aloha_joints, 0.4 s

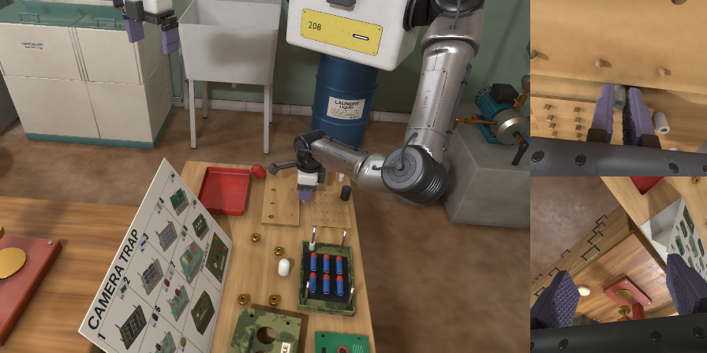R joints 69 59 -48 124 94 -115 62, 409 -300 472, 0 0 -100, 0 100 0, 94. L joints 50 14 -121 111 37 -75 -127, 193 16 30, 0 1 -100, -90 -44 0, 14. Torso joints 505. Base. Camera 1013 372 803, -67 -40 -63, -55 84 4
[0.873, 0.242, -2.111, 1.943, 0.645, -1.309, -2.217, 0.14, 1.196, 1.035, -0.841, 2.172, 1.641, -2.009, 1.082, 1.00, 0.505, 0.000, 0.000, 0.000]

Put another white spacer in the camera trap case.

[0.918, 0.300, -2.096, 2.022, 0.666, -1.329, -2.231, 0.08, 1.195, 1.034, -0.842, 2.172, 1.639, -2.007, 1.083, 1.00, 0.506, 0.000, 0.000, 0.000]
